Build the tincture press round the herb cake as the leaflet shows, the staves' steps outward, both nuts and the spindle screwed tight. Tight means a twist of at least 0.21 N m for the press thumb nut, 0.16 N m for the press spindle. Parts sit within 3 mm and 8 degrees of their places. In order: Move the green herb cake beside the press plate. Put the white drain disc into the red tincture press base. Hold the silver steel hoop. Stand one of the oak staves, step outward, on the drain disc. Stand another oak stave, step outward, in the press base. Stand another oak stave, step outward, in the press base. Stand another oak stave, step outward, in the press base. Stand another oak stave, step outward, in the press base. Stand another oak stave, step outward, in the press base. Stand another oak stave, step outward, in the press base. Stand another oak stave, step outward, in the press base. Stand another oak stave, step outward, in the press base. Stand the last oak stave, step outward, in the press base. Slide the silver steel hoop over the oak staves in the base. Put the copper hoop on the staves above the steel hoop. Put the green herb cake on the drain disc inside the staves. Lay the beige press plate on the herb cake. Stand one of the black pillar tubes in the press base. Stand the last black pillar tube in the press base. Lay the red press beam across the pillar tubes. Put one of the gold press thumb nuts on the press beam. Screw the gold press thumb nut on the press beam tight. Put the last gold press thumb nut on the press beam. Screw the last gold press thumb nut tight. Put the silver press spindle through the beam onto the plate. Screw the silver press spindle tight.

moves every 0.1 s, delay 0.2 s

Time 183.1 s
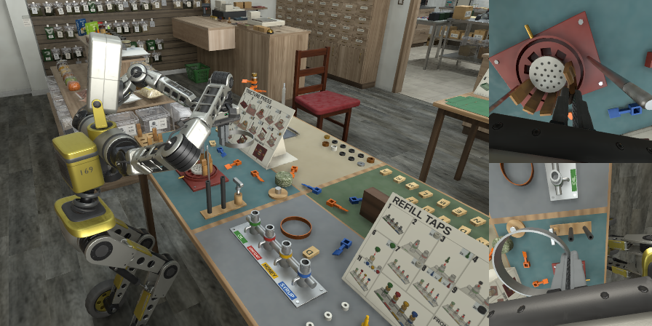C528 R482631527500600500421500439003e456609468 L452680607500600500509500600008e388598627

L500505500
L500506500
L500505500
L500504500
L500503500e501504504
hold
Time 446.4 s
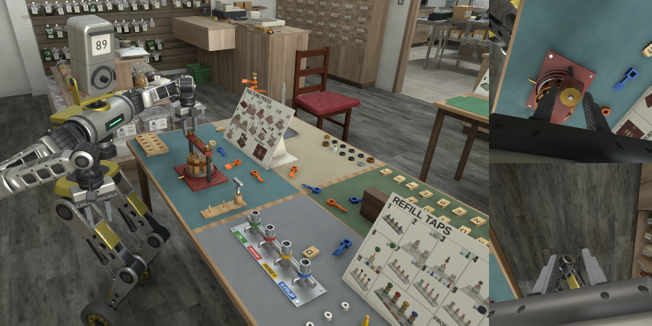C528 R396660455500600500418500443038e327627449 L439660615500600500564500577041e426624683

L500500500500446500500
L500500500500447500500
L500500500500447500500
L500500500500446500500
L500500500500446500500e498495501
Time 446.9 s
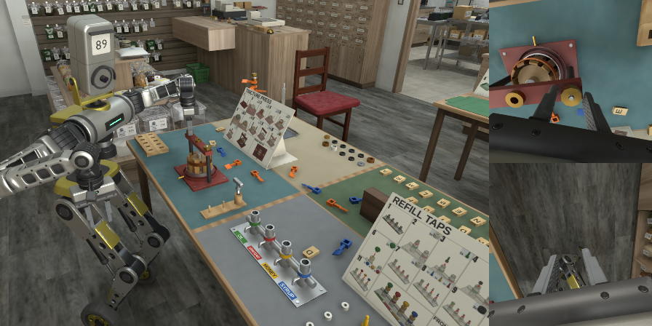C528 R396660455500600500418500443038e327626449 L439659615500600500472500596041e425623684

L500500500500446500500
L501500500500453500500
L500500501500465500500
L500500500500478500500
L500500500500490500500
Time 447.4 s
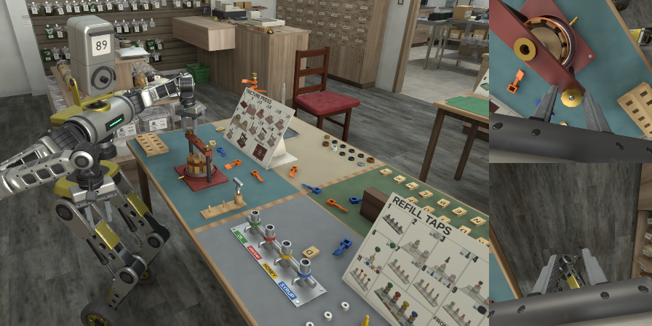C528 R396660455500600500418500443038e327627449 L439660615500600500407500537041e425621684

hold
hold
L500500500500501500495
hold
hold
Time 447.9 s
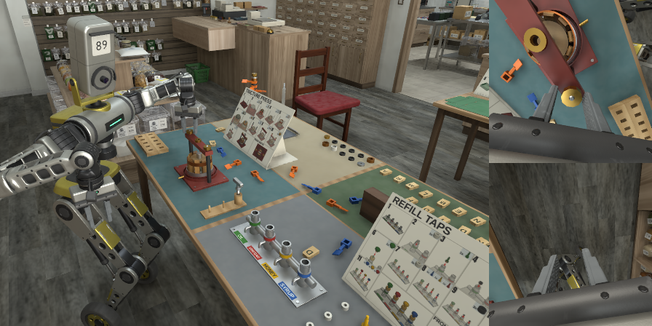C528 R396660455500600500418500443038e327627449 L439660615500600500403500523041e425621684

L500500500500500500495
hold
L501500500500500500495
hold
L502500500500500500495
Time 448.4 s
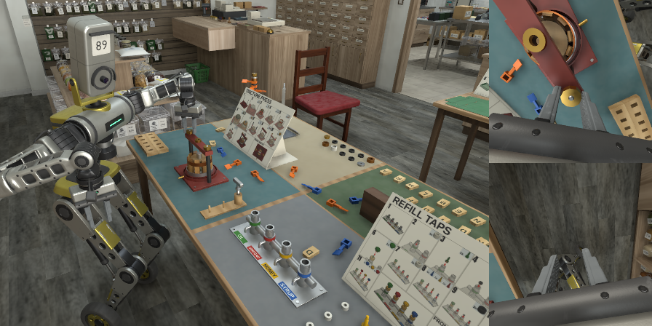C528 R396660455500600500418500443038e327627449 L439660615500600500403500524029e425621684

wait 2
L502500500500501500500
L502500499500511500500
L502500499500524500500
L502500499500539500500
L502500499500549500500
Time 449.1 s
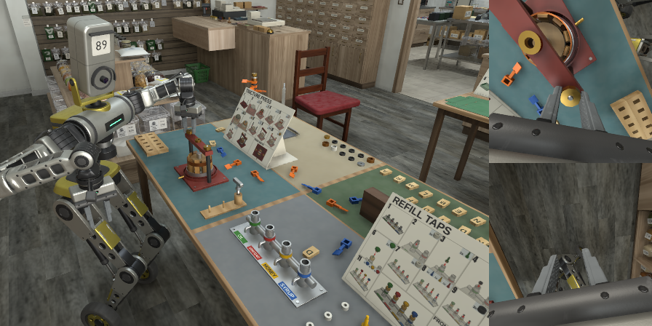C528 R395660455500600500418500443038e327627449 L439660615499600500406499534029e425622684

L501500499500553499500e500500501
L501500499499554499500
L501500499499554500500
L501500499500554500500
L501500499500555500500
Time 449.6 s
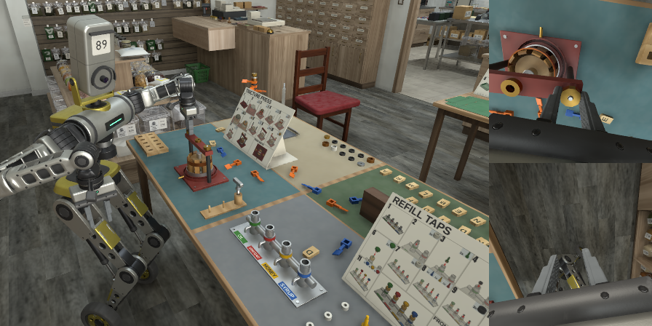C528 R396660455500600500418500443038e327627449 L439660615500600500468500595029e425622684

L501500499499555500500
L501500499499554500500e500500499
L502500499500554500500
L502500499499555500500
L501500499499555500500
